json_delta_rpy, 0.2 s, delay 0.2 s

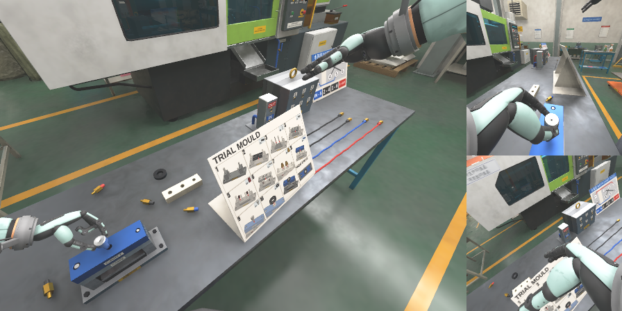R 506 -100 479, -18 86 -48, 92 -3 -40, 81, tips 13 -10 103, 18 89 104, 3 89 105. L 275 353 160, -18 -69 -71, -97 25 1, 12, tips 13 -20 104, 14 -53 105, 5 -38 53. Base. Camera 123 10 611, 72 8 -69, 10 -99 -1

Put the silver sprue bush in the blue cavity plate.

{"left": {"position": {"x": 0.3, "y": -0.8, "z": -7.0}, "grip": 0.00}}
